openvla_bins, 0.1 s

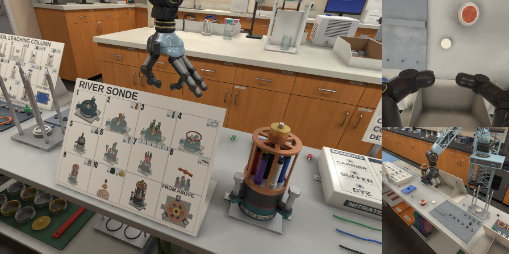R -85 -133 745, -5 86 51, 94 21 -26, 30, tips 0 -28 158, 30 125 157, 0 26 160, -30 125 157. Base. Camera 480, 6 -86 -51

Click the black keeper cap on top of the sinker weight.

111 129 135 128 129 128 51 128 128 128 128 128 128 128 128 128 128 128 128 128 128 128
